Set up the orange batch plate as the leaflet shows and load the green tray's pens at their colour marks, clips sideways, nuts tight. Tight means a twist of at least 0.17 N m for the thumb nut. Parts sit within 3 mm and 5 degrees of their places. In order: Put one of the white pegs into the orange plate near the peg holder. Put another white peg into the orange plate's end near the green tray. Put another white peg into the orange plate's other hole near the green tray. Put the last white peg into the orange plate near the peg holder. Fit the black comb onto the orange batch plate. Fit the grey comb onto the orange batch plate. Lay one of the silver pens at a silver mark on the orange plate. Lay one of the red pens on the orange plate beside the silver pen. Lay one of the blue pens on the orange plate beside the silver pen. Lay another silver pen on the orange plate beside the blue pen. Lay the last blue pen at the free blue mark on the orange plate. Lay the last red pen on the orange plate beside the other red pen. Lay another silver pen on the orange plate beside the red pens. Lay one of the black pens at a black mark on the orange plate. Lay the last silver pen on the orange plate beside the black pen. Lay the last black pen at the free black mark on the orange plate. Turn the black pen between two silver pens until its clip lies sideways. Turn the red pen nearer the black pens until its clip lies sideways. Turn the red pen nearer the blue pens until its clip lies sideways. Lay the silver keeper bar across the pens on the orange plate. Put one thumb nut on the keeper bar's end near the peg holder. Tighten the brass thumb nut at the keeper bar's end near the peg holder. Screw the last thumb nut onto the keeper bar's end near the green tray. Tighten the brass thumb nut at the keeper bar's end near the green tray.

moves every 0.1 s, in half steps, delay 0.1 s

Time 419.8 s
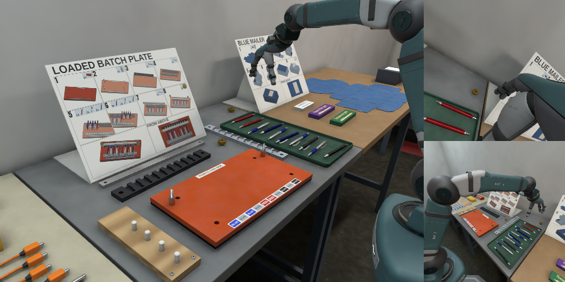C524 R547570539501600500451500587096t515488623i521606624m504606625e607512438

hold
Rm500498500
Ri498500500m500481499
Ri496500500m500456485
Ri495500500m501446462
Rm502461457
Ri498500500m502484470
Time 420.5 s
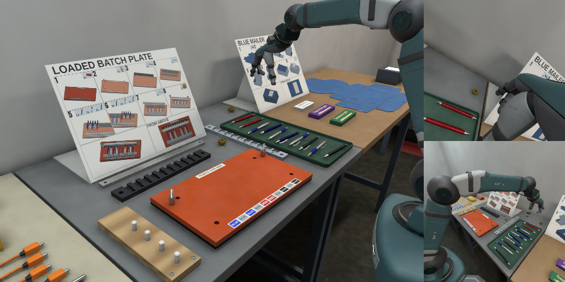C524 R547570539501600500451500587072t515488623i516604624m505545585e607512438

Rm501496488
Rm500499494
Rt500501500i500499500m500500496
R517502497500502500500t500512501i500489501m500500497
R543506494500506500500t500513501i500487501
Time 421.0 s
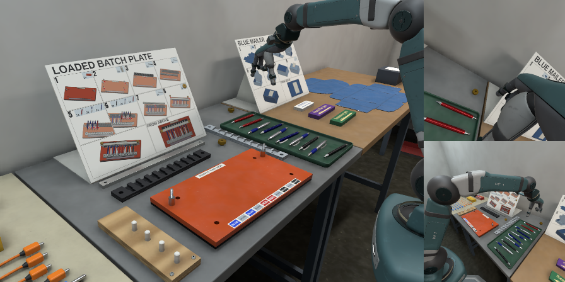C524 R548571539501600500451500587066t515492624i516601625m506544575e608511438

R572506489500510500500t500514501i500486501
R590508484500514500500t500513500i500486500
R601510479500516500500t500513500i500487500
R603512476500518500500t500513500i500488500
R605514470499518498500t500511500i500488500
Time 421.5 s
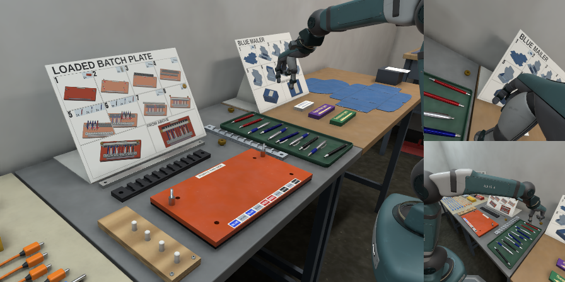C524 R571573534500600501463499593033t515513624i516578625m506544575e617506427

R603514467499518498500t500509500i500488500
R602512461499518498500t500509500i500495500
R600512457499518498500t500508500i500496500
R594512456499518498500t501507498i501490498m500500499
R587512455499516498500t500503500i500498500
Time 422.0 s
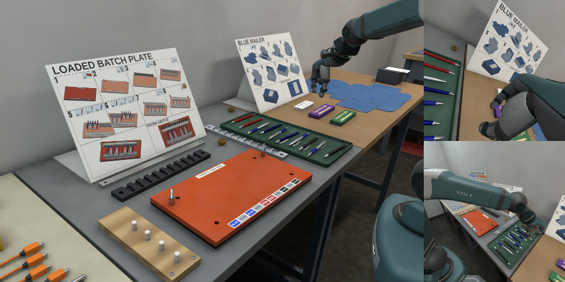C524 R597577523500600501479499598013t516527624i516565625m506544574e624503411

R572510461499514498500t501511497i501490497m500500498
R556508468499510498500t499498501i499502501m500500501
R537506479499506498500t499497501i499504501m500500501
R518502492
hold
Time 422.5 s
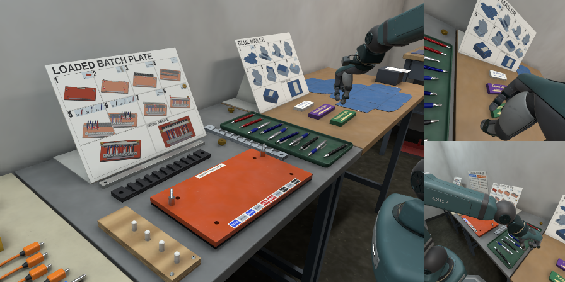C524 R609579516501600501487499599012t515528624i516565625m506544574e626502403

hold
hold
hold
B500500501
B498500506
B496500515
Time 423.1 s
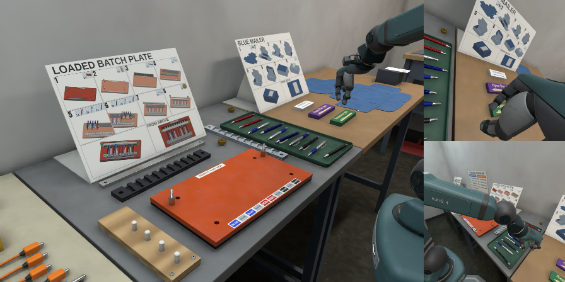C524 R608579515501600500486500599013t515527625i515566625m506544574e626502403

B493500526
B490500537
R499500498 B488499546
B486499554
R497500499 B483499561
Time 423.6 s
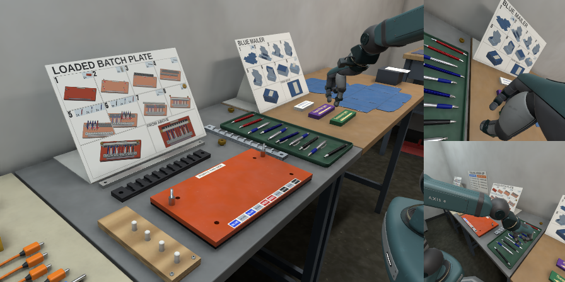C524 R597579508501600501472500596013t515527625i515566625m506544574e631502399

B481499567
B480499573
B480498577
B479498579
B479498579
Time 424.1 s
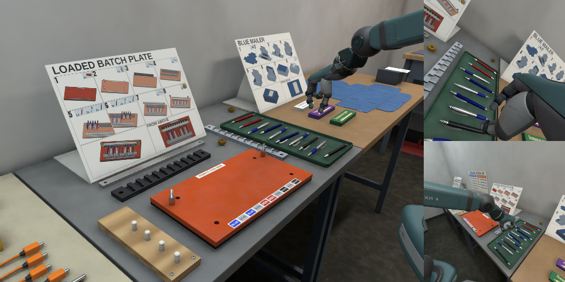C524 R578579488501600501446500584013t515527625i515566625m506544574e641502393

B479498578
B479498577
B479498573
B481499569
B483499564
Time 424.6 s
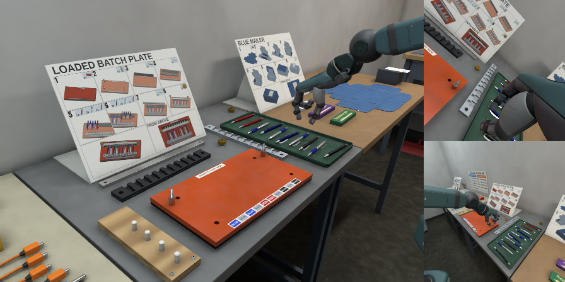C524 R566579464500600501425500566013t515527625i515566625m506544574e653502390

B485499558
B486499550
B489499540
R498500501 B492499531
R498500501 B495499522
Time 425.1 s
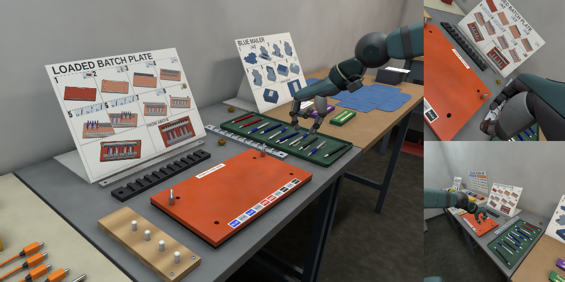C524 R562579448500600501414500552013t515527625i515566625m506544574e661502391

B497500511
R501500502 B502500507
R500500500 B509500514
B518500527
B527501541
